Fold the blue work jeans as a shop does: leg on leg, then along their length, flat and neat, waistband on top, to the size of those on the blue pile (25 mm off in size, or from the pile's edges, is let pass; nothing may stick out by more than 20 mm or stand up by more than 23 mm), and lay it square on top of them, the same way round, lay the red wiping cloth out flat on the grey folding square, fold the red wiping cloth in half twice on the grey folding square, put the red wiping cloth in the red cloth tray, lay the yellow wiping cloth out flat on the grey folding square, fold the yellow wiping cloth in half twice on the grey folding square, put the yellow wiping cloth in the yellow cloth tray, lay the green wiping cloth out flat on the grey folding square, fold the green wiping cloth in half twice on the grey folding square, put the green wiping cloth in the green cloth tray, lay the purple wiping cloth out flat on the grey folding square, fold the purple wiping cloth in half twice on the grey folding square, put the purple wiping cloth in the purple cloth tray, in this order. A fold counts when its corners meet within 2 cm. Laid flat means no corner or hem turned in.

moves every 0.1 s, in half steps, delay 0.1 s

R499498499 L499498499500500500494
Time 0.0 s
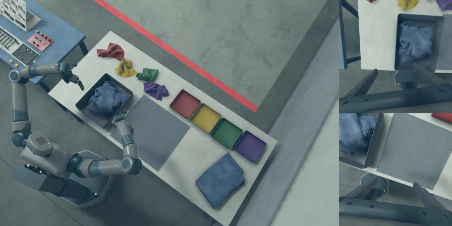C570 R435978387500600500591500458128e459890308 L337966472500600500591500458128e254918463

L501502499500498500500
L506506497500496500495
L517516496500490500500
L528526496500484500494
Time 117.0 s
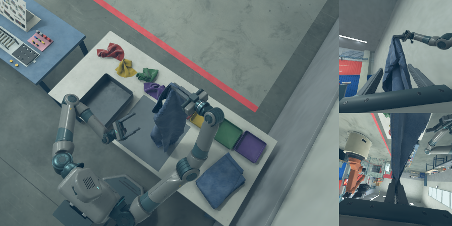C570 R515788392436532570427503432005e536832295 L466884377575439527534500406090e352908412

hold
hold
hold
hold
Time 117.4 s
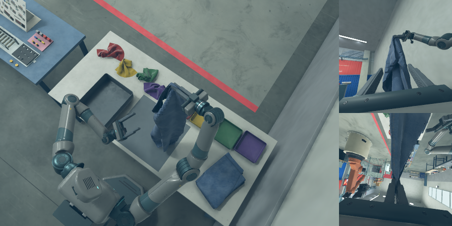C570 R515788392436532570427503432005e536832295 L466884377575439527534500406090e352908412

hold
hold
hold
hold
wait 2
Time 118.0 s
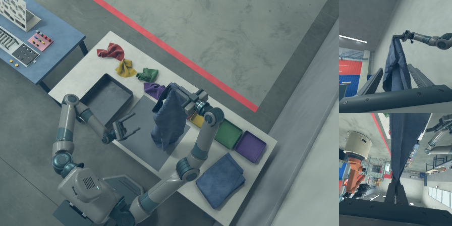C570 R515788392436532570427503432005e536832295 L466884377575439527534500406090e352908412

hold
hold
hold
hold
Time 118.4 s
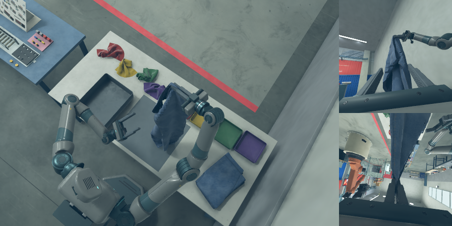C570 R515788392436532570427503432005e536833295 L466884377575439527534500406090e352908412

hold
hold
hold
hold
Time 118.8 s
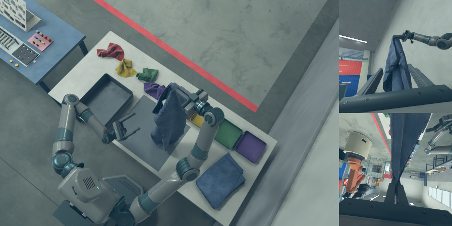C570 R515788392436532570427503432005e536832295 L466884377575439527534500406090e352908412

hold
hold
hold
hold
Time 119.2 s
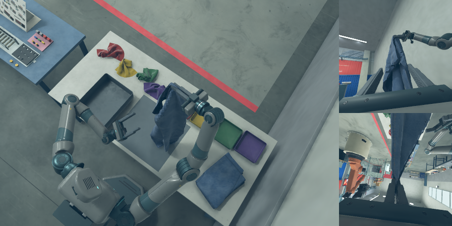C570 R515788392436532570427503432005e536832295 L466884377575439527534500406090e352908412

hold
hold
hold
hold
